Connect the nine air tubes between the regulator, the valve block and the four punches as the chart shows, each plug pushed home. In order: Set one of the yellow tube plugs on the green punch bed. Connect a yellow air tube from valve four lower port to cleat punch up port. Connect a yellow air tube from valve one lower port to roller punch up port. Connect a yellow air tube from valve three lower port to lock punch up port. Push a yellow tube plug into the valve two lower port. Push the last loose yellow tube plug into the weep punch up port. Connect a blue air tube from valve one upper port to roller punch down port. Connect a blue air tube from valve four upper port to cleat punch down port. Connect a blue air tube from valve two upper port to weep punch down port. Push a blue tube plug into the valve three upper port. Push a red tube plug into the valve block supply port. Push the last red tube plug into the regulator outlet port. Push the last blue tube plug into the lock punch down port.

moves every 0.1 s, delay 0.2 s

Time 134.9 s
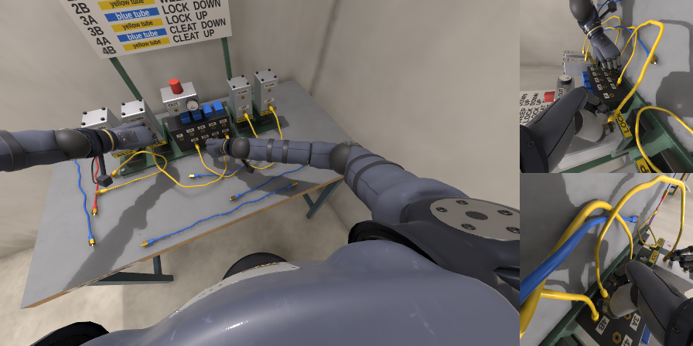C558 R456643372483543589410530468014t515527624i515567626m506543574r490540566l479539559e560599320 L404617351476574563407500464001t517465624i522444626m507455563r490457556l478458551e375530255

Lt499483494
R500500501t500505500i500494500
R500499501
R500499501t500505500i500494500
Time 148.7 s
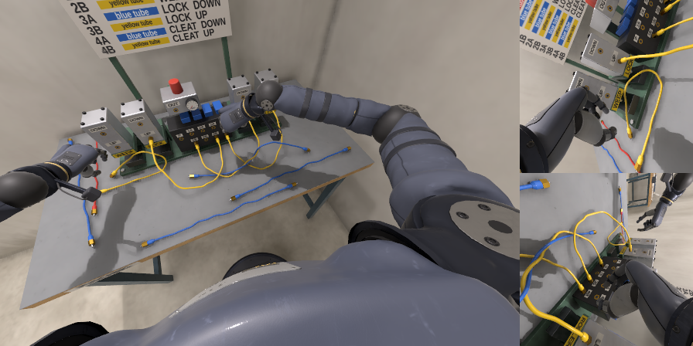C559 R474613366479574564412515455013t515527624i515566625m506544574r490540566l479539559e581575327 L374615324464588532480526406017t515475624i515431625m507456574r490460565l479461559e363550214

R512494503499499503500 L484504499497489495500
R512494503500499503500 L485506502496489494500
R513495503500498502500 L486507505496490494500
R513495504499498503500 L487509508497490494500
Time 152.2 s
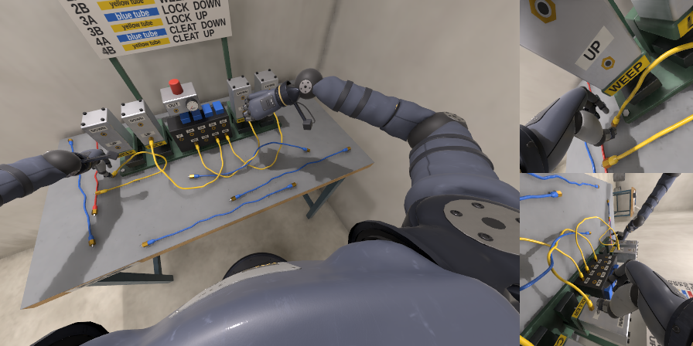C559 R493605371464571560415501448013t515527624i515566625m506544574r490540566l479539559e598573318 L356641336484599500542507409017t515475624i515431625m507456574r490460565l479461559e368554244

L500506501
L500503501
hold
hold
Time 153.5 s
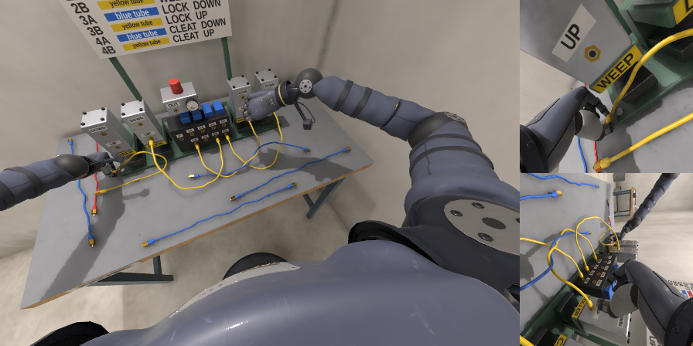C559 R493605371464571560415501448013t515527624i515566625m506544574r490540566l479539559e598573318 L357646336484599500542507410001t515464624i516441625m507456573r490460565l479461558e369556246

Lt503476490i505524489m500500497
L500500500t502477491i504523490m500500497r500500497l500500498
Lt502478491i504522490m500500497r500500497l500500498
Lt502479492i503521491m500500497l500500498
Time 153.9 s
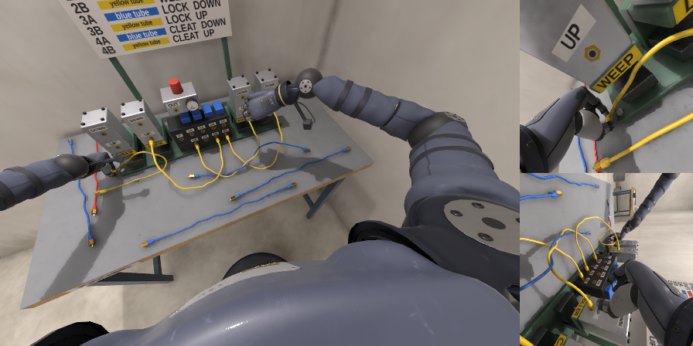C559 R493605371464571560415501448013t515527624i515566625m506544574r490540566l479539559e598573318 L357646336484599499542507410000t515463624i516442625m507456569r490460561l479460555e369556246

Lt503481493i501520492m500500497r499499498l500499498
Lt504483493m500500497
L501500500t504491496i495508496m500499498r500499499l500499499
Lt507494498i500506497r500499499l500499499
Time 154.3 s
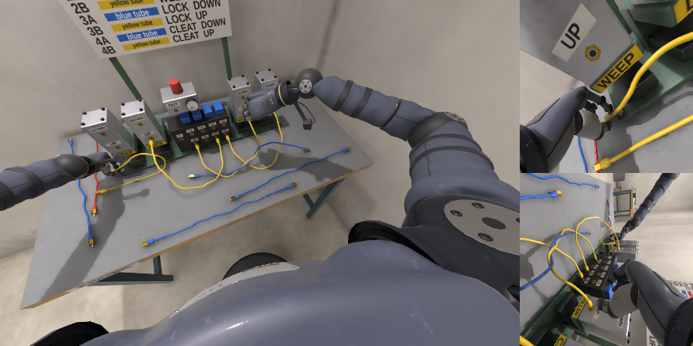C559 R493605371464571560415501448013t515527624i515566625m506544574r490540566l479539559e598573318 L356646336484599499542507410000t513454621i524451622m507456565r490460558l479460552e369556246

Lt508495499i501504498r500499499
Lt506510504i498490504m499501512r500501509l501502508
Li497488504m499501514
Li497489504m499500513
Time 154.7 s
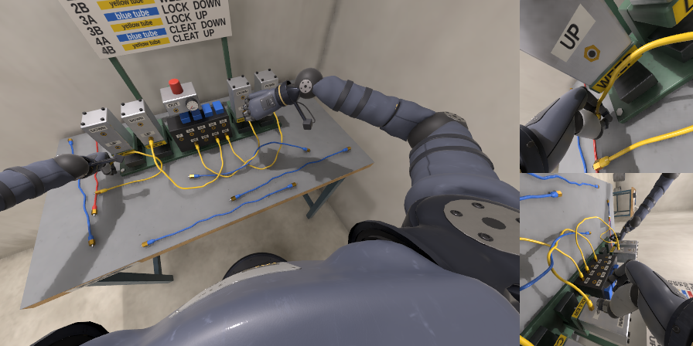C559 R493605371464571560415501448013t515527624i515566625m506544574r490540566l479539559e598573318 L357646336484599499542507410000t508454620i518452622m507455563r490458557l478459551e369556246

Li498496501l500500502
Lt501501501i499501500m500498505
Li500505499
Li501507498
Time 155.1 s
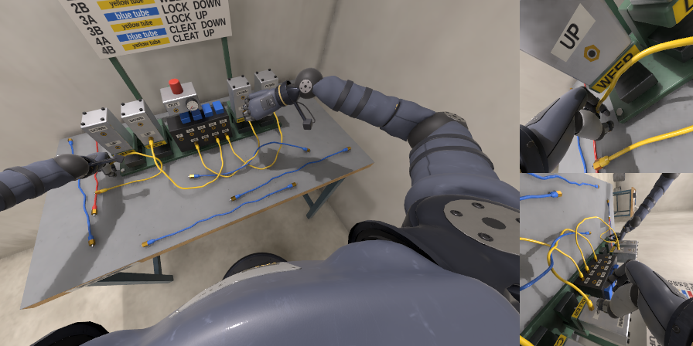C559 R493605371464571560415501448013t515527624i515566625m506544574r490540566l479539559e598573318 L357646336484599499542506410001t514463624i515435627m506458575r490460566l479461559e369556246

Li501509498
Li501509498
Li501509498m500497503
Li501510498
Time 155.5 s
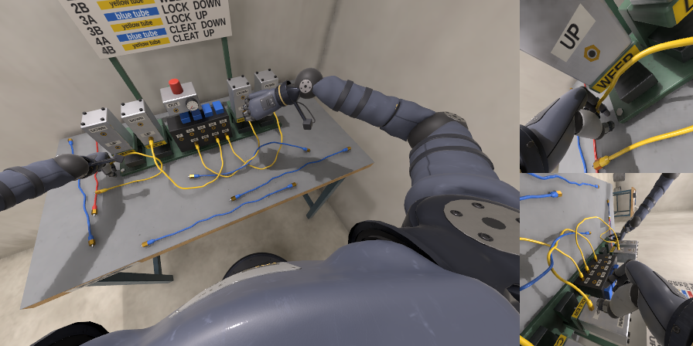C559 R493605371464571560415501448013t515527624i515566625m506544574r490540566l479539559e598573318 L357646336484599499542506410001t515463625i515437627m506457576r490460566l479461560e369556246

Li501510498m500497502
Li501509498
Li501508498
Lm499498502
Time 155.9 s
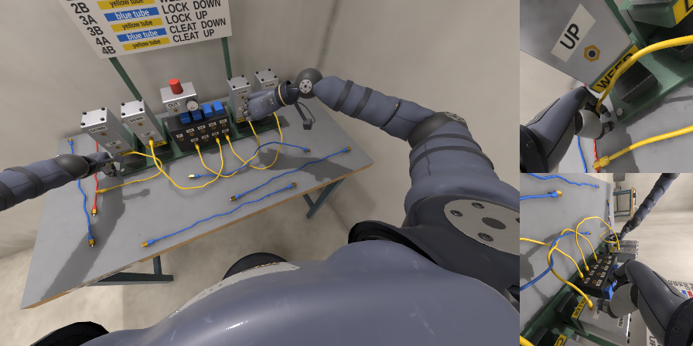C559 R493605371464571560415501448013t515527624i515566625m506544574r490540566l479539559e598573318 L357646336484599499542506410000t515463625i516441626m506457575r490460566l479461560e369556246

Li500507498
hold
Lm500498502
Li500505498
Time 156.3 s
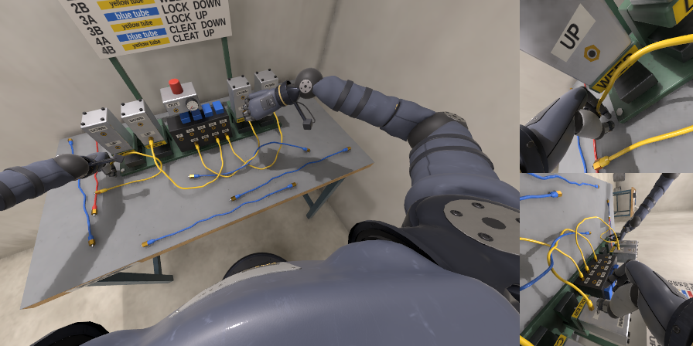C559 R493605371464571560415501448013t515527624i515566625m506544574r490540566l479539559e598573318 L357646336484599499542506410000t515463625i516444626m506456575r490460566l479461560e369556246

Li500504498
Lm500499502
hold
Li500502499
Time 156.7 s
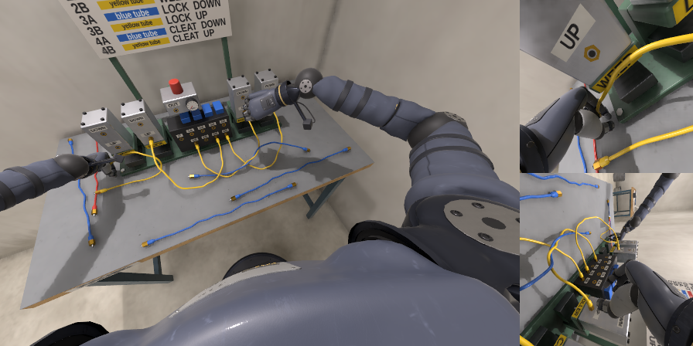C559 R493605371464571560415501448013t515527624i515566625m506544574r490540566l479539559e598573318 L357646336484599499542506410000t515463625i516446625m506456574r490460566l479461560e369556246

hold
L501497498i499501500
L502494496i499500501m500500502
L502492493
L503491490i499501500m500500501
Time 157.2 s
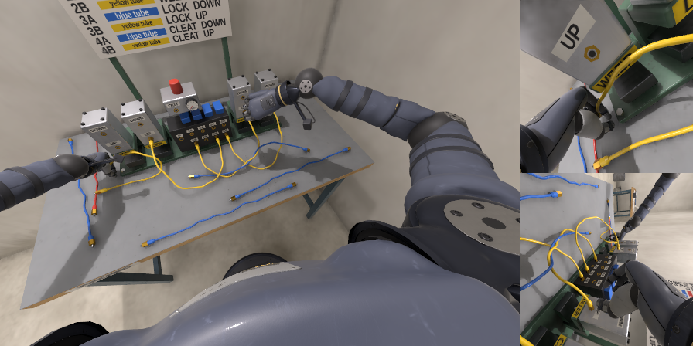C559 R493605371464571560415501448013t515527624i515566625m506544574r490540566l479539559e598573318 L357646336484599499542506410000t515463625i516446624m506456574r490460566l479461560e368556246

L505492487
L505494484
L505496482
L505497482i500501499
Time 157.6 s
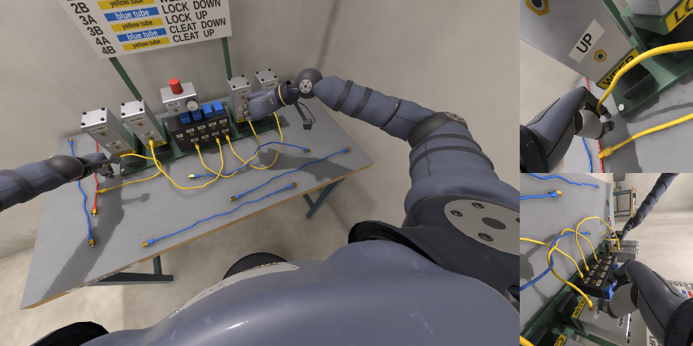C559 R493605371464571560415501448013t515527624i515566625m506544574r490540566l479539559e598573318 L358642332483599500542507410000t515463625i516443626m506456575r490460566l479461560e367554241

L506497482
L506497481e496496484
Re501498500 L506498481
L507498482
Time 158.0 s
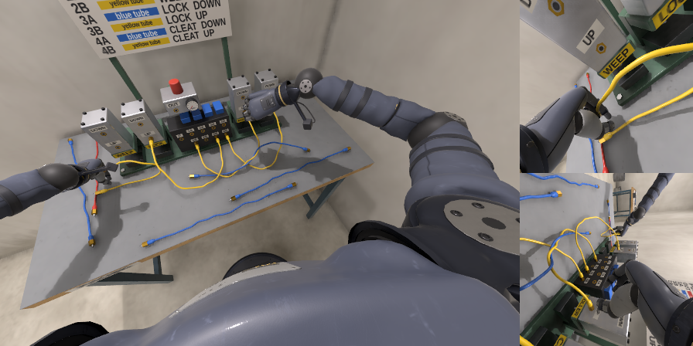C559 R493605371464571560415501448013t515527624i515566625m506544574r490540566l479539559e598573318 L361641324483599500542507410000t515463625i516444625m506456575r490460566l479461560e365554233

L507499483i499499500m500501500
L508502483
L508503483
L508504483
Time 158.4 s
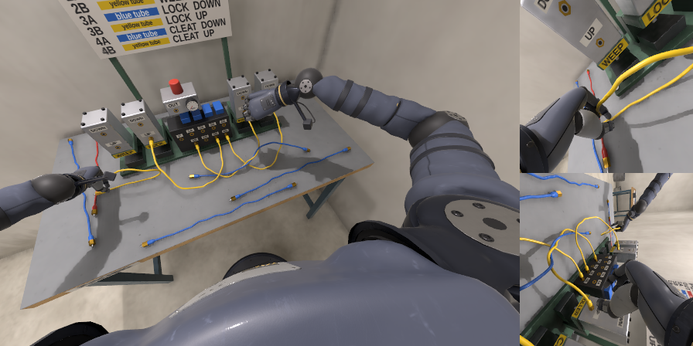C559 R493605371464571560415501448013t515527624i515566625m506544574r490540566l479539559e598572318 L364640316483599500542507410000t515463625i516444625m506456575r490460566l479461560e364552227

L507504485i499498501
L506503487
L505502489i499498500
L504501492m500500499
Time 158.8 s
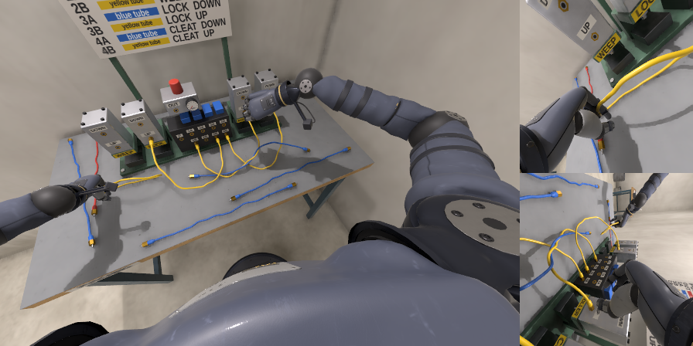C559 R493605371464571560415501448013t515527624i515566625m506544574r490540566l479539559e598572318 L367641309483599500542507410000t515463625i516444625m506456575r490460566l479461560e363554221

hold
L501500499
hold
hold
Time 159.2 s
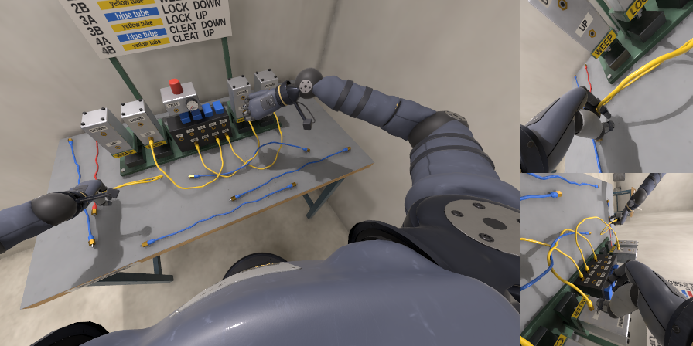C559 R493605371464571560415501448013t515527624i515566625m506544574r490540566l479539559e598572318 L369642306484599500542507410000t515463625i516443625m506456574r490460566l479461560e363554218

Li499499501
hold
hold
hold
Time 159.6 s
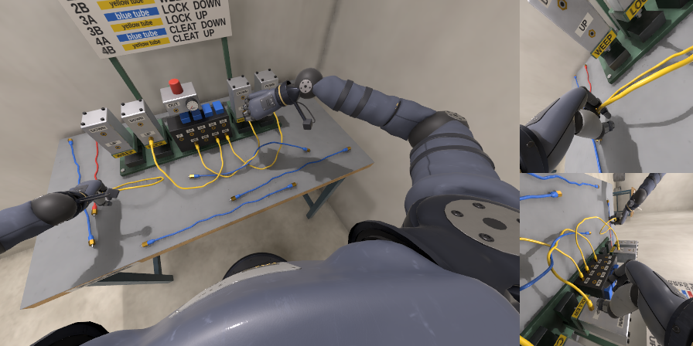C559 R493605371464571560415501448013t515527624i515566625m506544574r490540566l479539559e598572318 L369642305484599499542507410000t515463625i516443625m506456574r490460566l479461560e363554218

hold
Lt500506500i498494499
Lt500514500i498484499
Lt500521500i498473498m499500500
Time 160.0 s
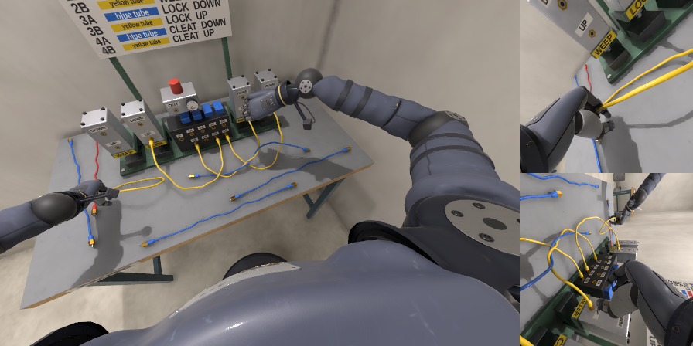C559 R493605371464571560415501448013t515527624i515566625m506544574r490540566l479539559e599572318 L369642305484599499542507410000t515463625i516442626m506457574r490460566l479461560e363554218

Lt500522500i499475499
Li501488500
Li501498501m501500500
hold
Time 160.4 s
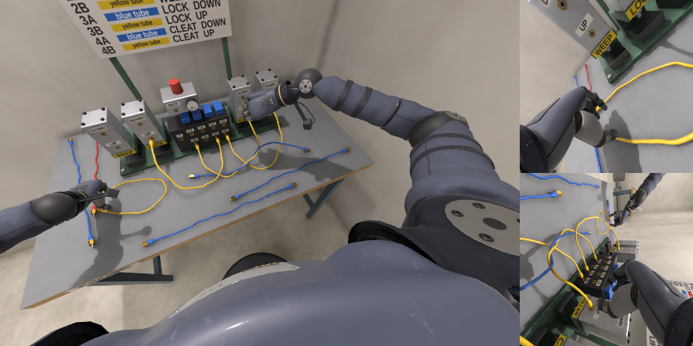C559 R493605371464571560415501448013t515527624i515566625m506544574r490540566l479539559e598572318 L369642306484599500542507410031t515483625i514417625m506457574r490460566l479461560e363554218

hold
Li500501500
L499499499
L499497500
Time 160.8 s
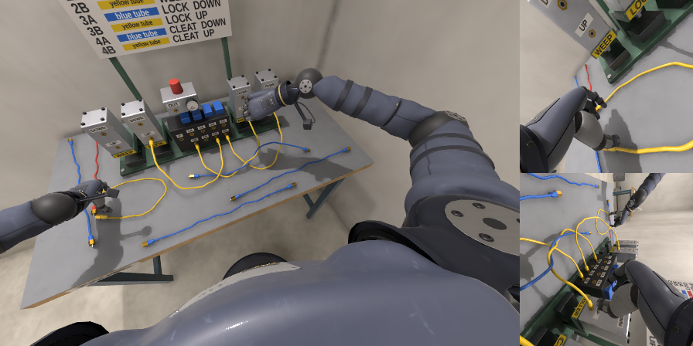C559 R493605371464571560415501448013t515527624i515566625m506544574r490540566l479539559e598572318 L369642306484599500542507410040t515491625i515415626m507457574r490460566l479461560e363554218

L500494502
L500491503
L498489504
L497487505
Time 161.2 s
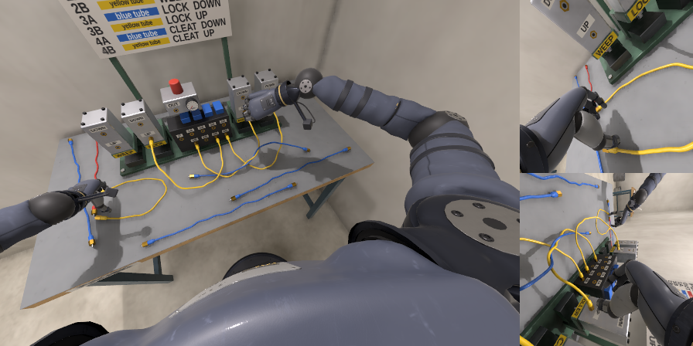C559 R493605371464571560415501448013t515527624i515566625m506544574r490540566l479539559e599572318 L369641306484599500542507410040t515491625i515416625m507457574r490460566l479461560e363554218

L498485506
L499487505
L500493502
hold
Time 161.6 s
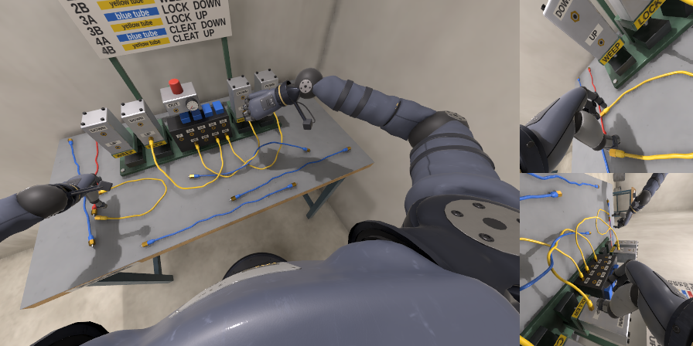C559 R493605371464571560415501448013t515527624i515566625m506544574r490540566l479539559e599572318 L368635308484599500542507410040t515491625i515416625m507457574r490460566l479461560e363552217

hold
L500500501499500501500i500502500
L499500502498500503500t500491500i500511500
L497501504498500505500t500490500i500512500
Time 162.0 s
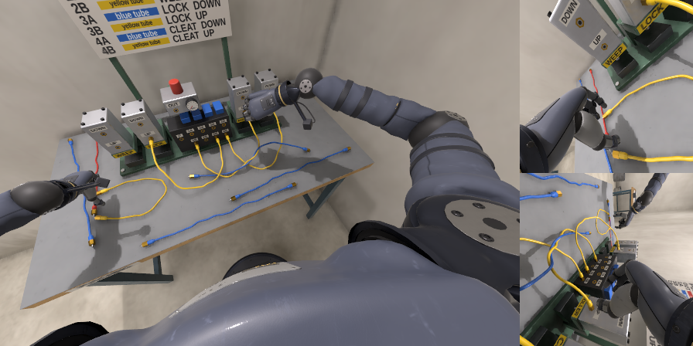C559 R493605371464571560415501448013t515527624i515566625m506544574r490540566l479539559e598572318 L368633309484599500542507410040t515491625i515416625m507457574r490460566l479461560e363552217

L495501505497499506500t500490500i500512500
L494501505496499506500t500491500i500506500
L494502505496499507500t500499499i500504499
L494502505496499508500t501489498i502513497m500500498r500500498l500500499
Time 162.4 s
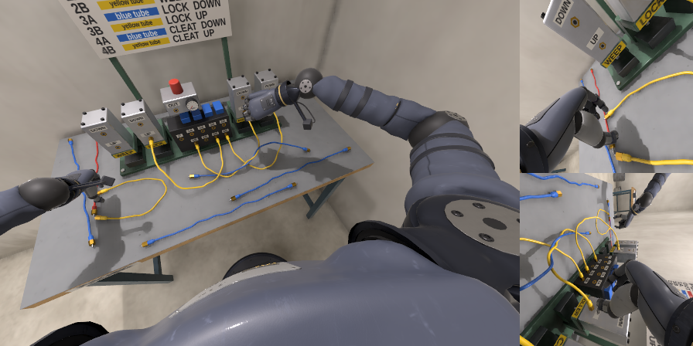C559 R493605371464571560415501448013t515527624i515566625m506544574r490540566l479539559e598572318 L366634310477597496542506410025t515482625i515428626m507457574r490460566l479461560e363552221

L494501505495499508500t500498500i500502500m499500500r500500501l499500500
L494501506495499508500t501489498i501509498m500500499r500500499l500500499
L494501507495500508500t500501500i499494501m500500502r500500501l500500501
L494501506496500507500i499495501m500500501e503497518
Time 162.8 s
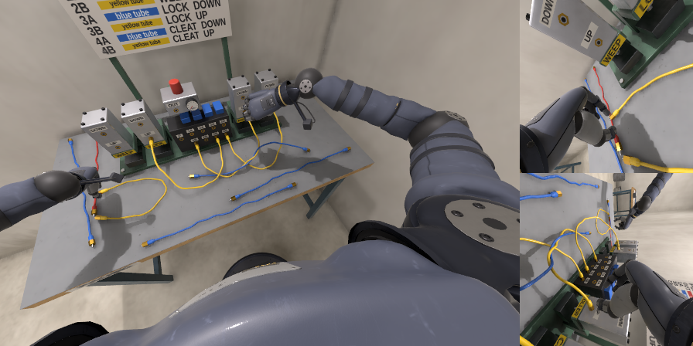C559 R493605371464571560415501448013t515527624i515566625m506544574r490540566l479539559e599572318 L363634312467594489543505410011t516473624i516437624m506457573r490460565l479461559e364552227

L494501505496499507500
L494501505496499508500
L495502506495499508500
L495501507495499508500t500501501
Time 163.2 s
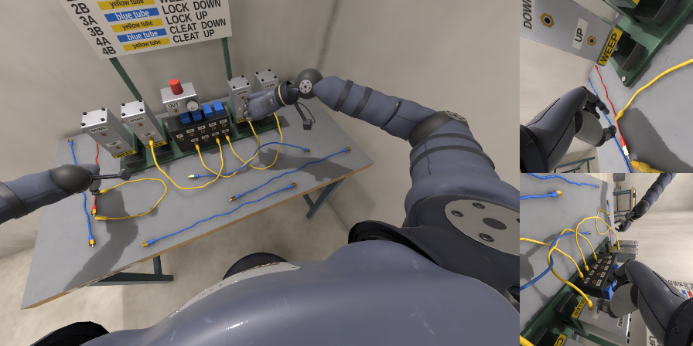C559 R493605371464571560415501448013t515527624i515566625m506544574r490540566l479539559e599572318 L360635314457588482543503410014t515474624i515432625m506457574r490460566l479461560e365551235

L495502506496500508500
L495503505496500508500e504507512
L494503505496499507500e504510511
L495504504496499507500
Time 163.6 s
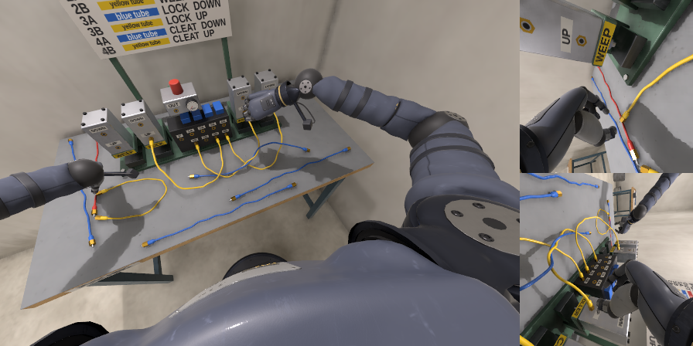C559 R493605371464571560415501448013t515527624i515566625m506544574r490540566l479539559e598573318 L357635317447581476544502410016t515475624i515432625m506457574r490460566l479461560e367552242

L495506503495499508500
L496509502495499508500
L497510502496499508500
L497512501496500507500
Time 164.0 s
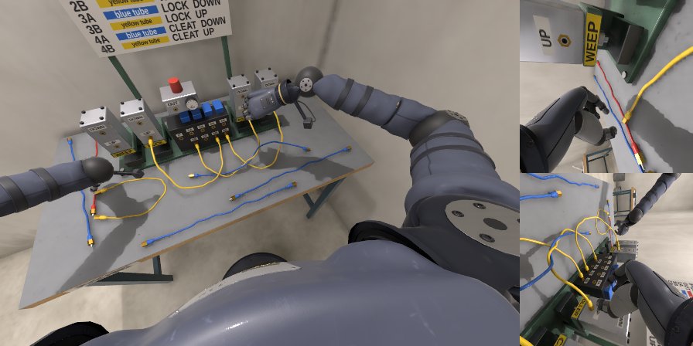C559 R493604371464571560415501448013t515527624i515566625m506544574r490540566l479539559e599572318 L354636318439573470545501411016t515475625i515432625m506457574r490460566l479461560e369555248

R500500499 L497514500496500506500
L498516500497500505500
L499517500
L499514500500500501500e503513501
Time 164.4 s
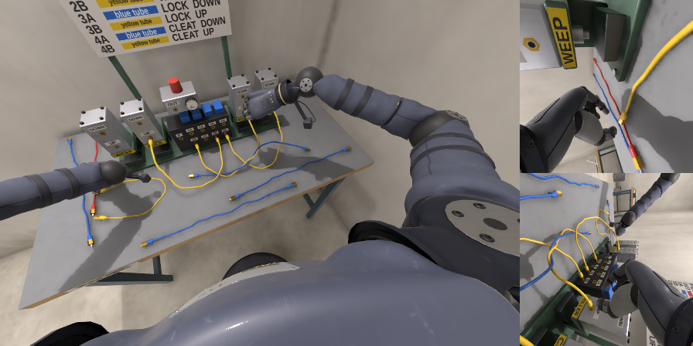C559 R493604371464571560415501448013t515527624i515566625m506544574r490540566l479539559e599572318 L352641319432564465546500411016t515475625i515432625m506457574r490460566l479461560e372559255

L499510499e501512498
Le500507498
hold
L500500500
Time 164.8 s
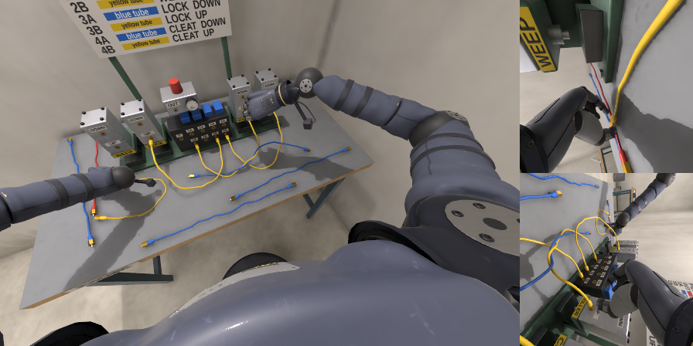C559 R493605371464571560415501448013t515527624i515566625m506544574r490540566l479539559e599572318 L352647318430561464546500411016t515475625i515432625m506457574r490460566l479461560e374564256

hold
hold
L501501500
L502503501
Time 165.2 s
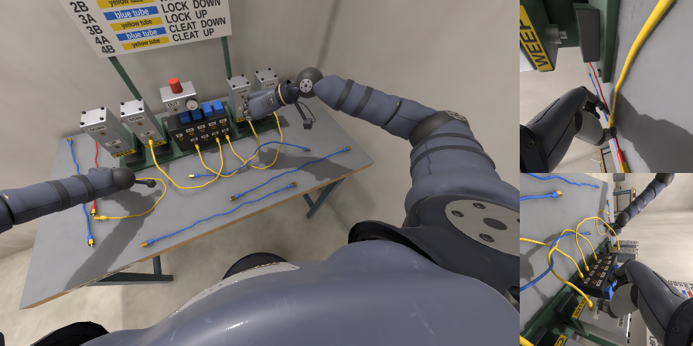C559 R493604371464571560415501448013t515527624i515566625m506544574r490540566l479539559e599572318 L352648318430562464546500411016t515475625i515432625m506457574r490460566l479461560e374565256

L502503501
hold
hold
hold
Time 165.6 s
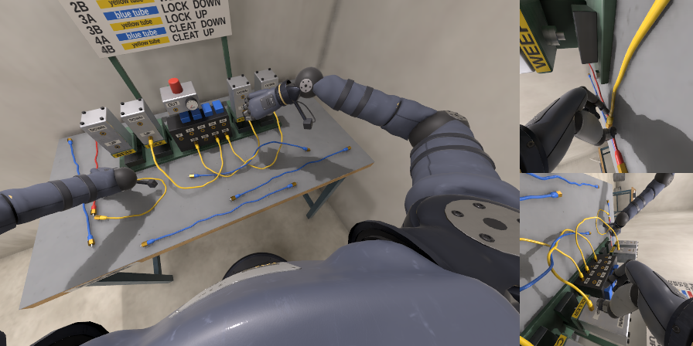C559 R493604371464571560415501448013t515527624i515566625m506544574r490540566l479539559e599572318 L352649319430562464546500411016t515475625i515432625m506457574r490460566l479461560e374566256

Lt500490500i500508500
Lt500496499i500503499
Lt502486497i502512497m500500498r500500498l500500498
Lt503478492i504521492m500500497r500500497l501500497
Lt503473490i504525490m500500497r500500497
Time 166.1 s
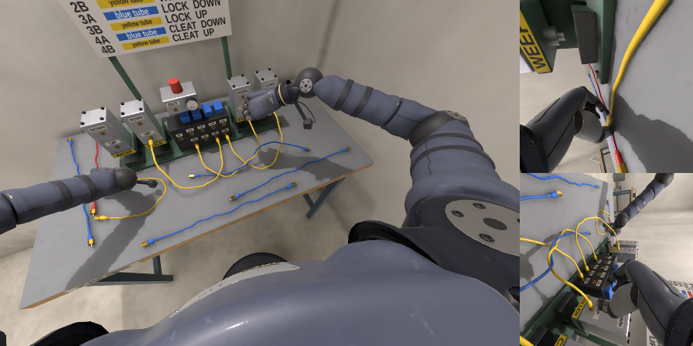C559 R493604371464571560415501448013t515527624i515566625m506544574r490540566l479539559e599572318 L353649319430562464546500411007t515469624i515437625m506457574r490460566l479461560e374566256

Lt502481493i503519493m500500497r500500497l501499497
Lt502480492i502520491m500500497r500500497
Lt504478490i502523489m500500497r500500497l500500498
Lm500500497r500500497l500500498
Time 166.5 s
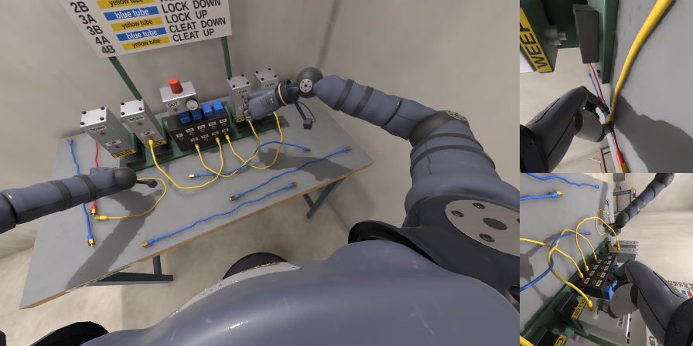C559 R493604371464571560415501448013t515527624i515566625m506544574r490540566l479539559e598572318 L352648319430561464546500411000t514463623i518441624m506457570r490460562l479461556e374566257

Lm500500497l500500498
Li504522490m500500497r500499497l500499498
hold
Lm500499498l500499498
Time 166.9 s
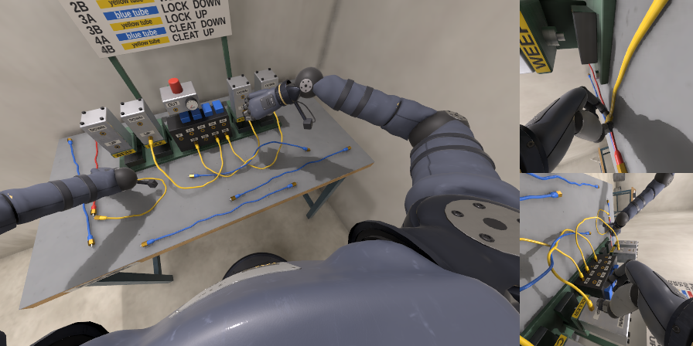C559 R493604371464571560415501448013t515527624i515566625m506544574r490540566l479539559e599572318 L353649319430562464546500411000t514463623i516442624m506456566r490460559l479460553e374566257

hold
Lt505479491m500499498r499499499l500499499
hold
hold
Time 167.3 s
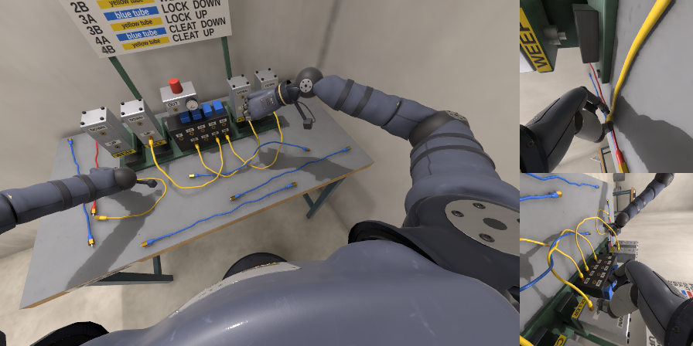C559 R493604371464571560415501448013t515527624i515566625m506544574r490540566l479539559e598572318 L352648319430561464546500411000t514463623i519441624m506455564r490459557l479459551e374566257

Lt505481492i501521490r500499499
Lt505484494i501518492
L501502500t505486495i500516494
L502501500t504488496i499514495
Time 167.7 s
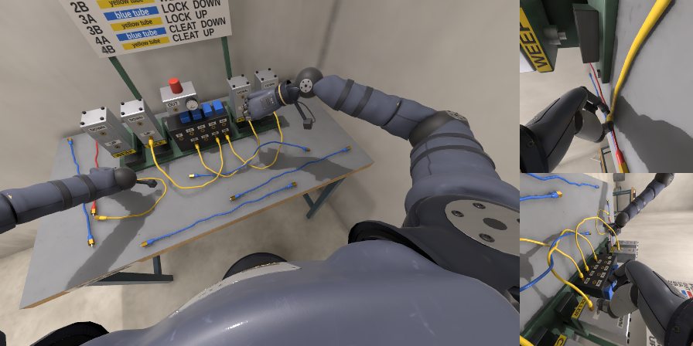C559 R493604371464571560415501448013t515527624i515566625m506544574r490540566l479539559e598572318 L352648319430561464546501411000t515463623i519441624m506455563r490458556l478458551e374566257

L501499500t504488496i499513495
L500497500t503489496i500512495
L500495500t502489496
L500495500t501489496i502510496
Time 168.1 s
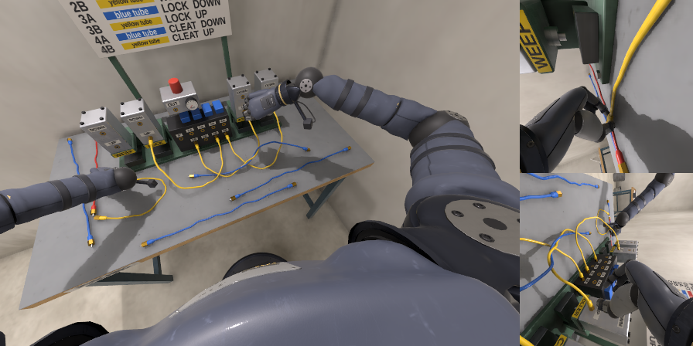C559 R493605371464571560415501448013t515527624i515566625m506544574r490540566l479539559e599572318 L353648318430562464546500411001t518464623i516441624m506455563r490457556l478458551e374565256

Lt500489497
hold
Lt500490497
hold
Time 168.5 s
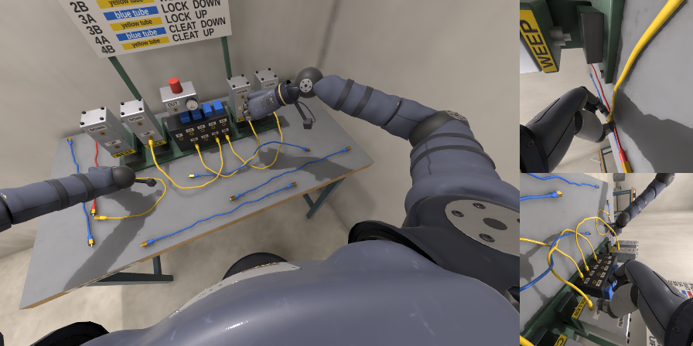C559 R493604371464571560415501448013t515527624i515566625m506544574r490540566l479539559e599572318 L353646319430562464546500411001t518465624i516442624m507455563r490457556l478458551e374565256

L500499499t500488496i501511496
L502495499
L504489499t500486495i502513495
L506483499
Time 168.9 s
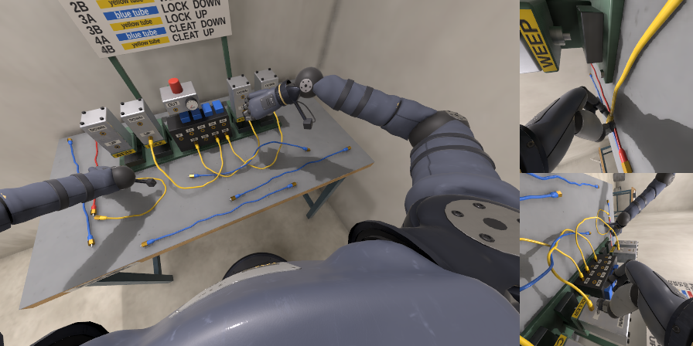C559 R493604371464571560415501448013t515527624i515566625m506544574r490540566l479539559e599572318 L353646318430562464546500411001t517465624i516442624m507455563r490457556l478458551e374564256

L508479499
L510479499501503500500
L512482497502506499500e494487490
L513485497502508499500
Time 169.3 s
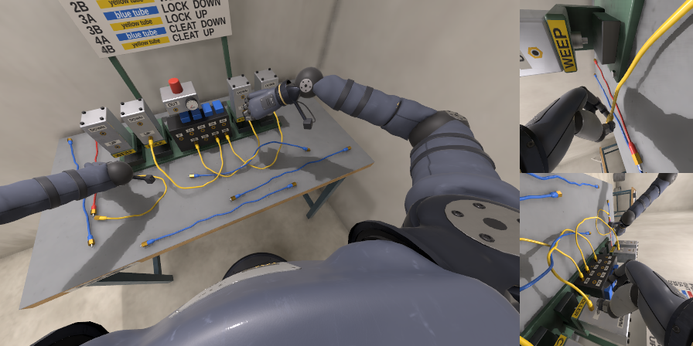C559 R493604371464571560415501448013t515527624i515566625m506544574r490540566l479539559e599572318 L356639318430562465545500411001t517464624i516442624m507455563r490457556l478458551e372561254

L513487497502509499500
L513488498503510498500
L513488498503511498500
L514488498503511499500
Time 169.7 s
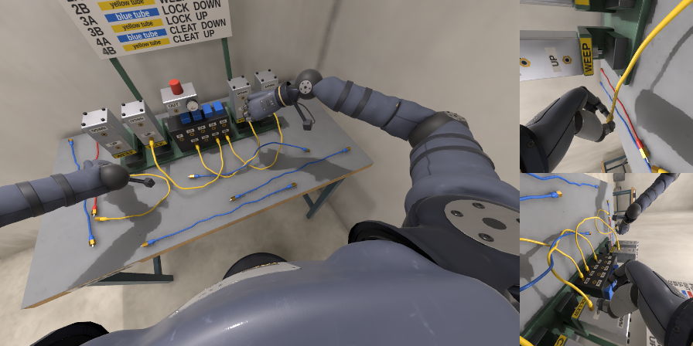C559 R493606371464571560415501448013t515527624i515566625m506544574r490540566l479539559e599573318 L361634318427564474535502406001t517464624i516442624m507455563r490457556l478458551e370558249

L514488498503511499500
L514487498503511498500t499486495
L514487497503510498500
L514488497503510498500
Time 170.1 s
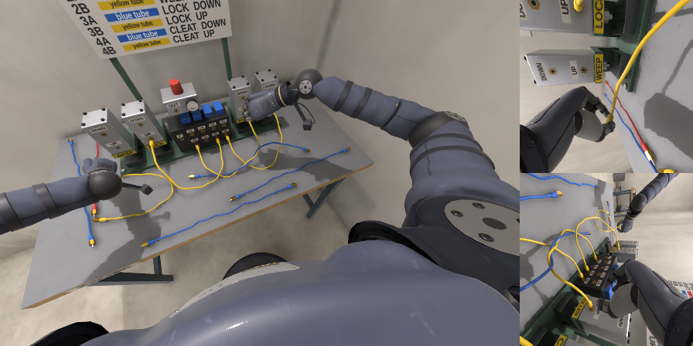C559 R493605371464571560415501448013t515527624i515566625m506544574r490540566l479539559e599573318 L367628318426566492517507402001t517464624i516442624m507455563r490457556l478458551e367555242

L514489498503511499500
L515489499503511499500
L517490499502511498500
L519491499502511498500e498495490
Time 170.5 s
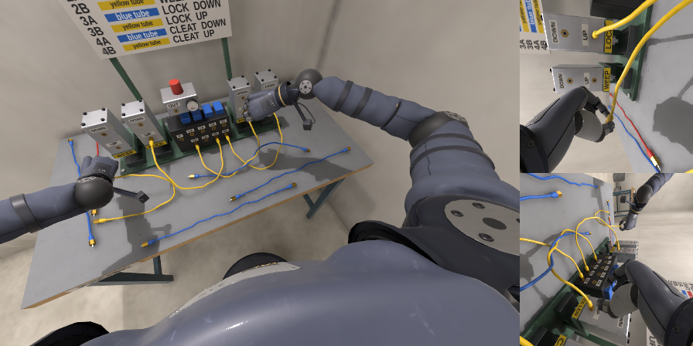C559 R493605371464571560415501448013t515527624i515566625m506544574r490540566l479539559e599573318 L373623317427568505503511401001t516464623i516442624m507455563r490457556l478458551e365554234

L520492500502511499500
L520492502501511499500
L521492504501511499500
L522492506501511499500
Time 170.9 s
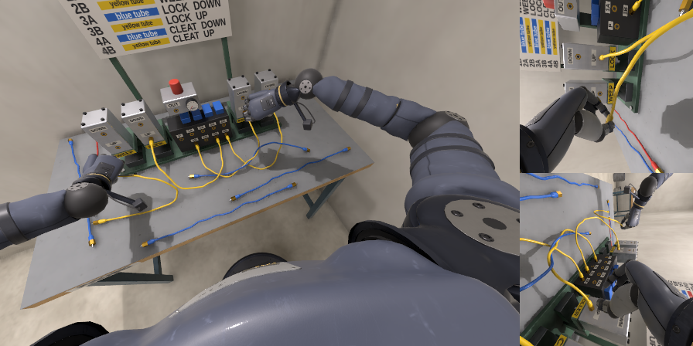C559 R493605371464571560415501448013t515527624i515566625m506544574r490540566l479539559e599572318 L381619318430569519487514402001t515464623i516442624m507455563r490457556l478458551e364552229

L524493507500511500500
L524493506500511500500
Re501500500 L524494504501512499500e500495502
L523494503501512499500
